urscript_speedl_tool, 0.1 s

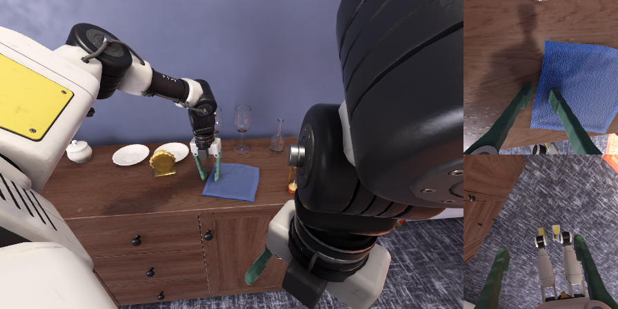R 87 343 119, 0 100 0, 77 0 -64, 124. L -81 584 642, 6 100 -1, 98 -6 -19, 34. Camera 1400, 0 60 80, 100 0 0

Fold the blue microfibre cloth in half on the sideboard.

speedl(in_tool([0.000, 0.001, 0.000, 0.00, 0.00, 0.00]), a=5) # right
rq_move(0) # right
speedl(in_tool([0.001, 0.006, 0.000, 0.00, 0.00, 0.00]), a=5) # left
rq_move(255) # left
